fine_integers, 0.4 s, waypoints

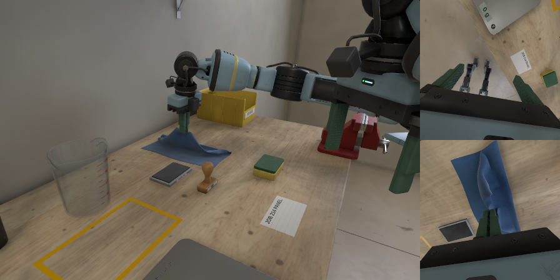R 582 -616 84, 4 -8 -100, -77 -64 2, 3. L 428 -60 238, 0 0 -100, 0 -100 0, 110. Camera 718 202 403, -24 -88 -40, -97 26 2
58192,-61578,8445,27991,-13068,1073,271,42845,-5954,23786,31375,-1,13,11000

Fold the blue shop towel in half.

53897,-66332,11396,27997,-13067,1055,499,42838,-5963,23791,31377,-3,18,11000
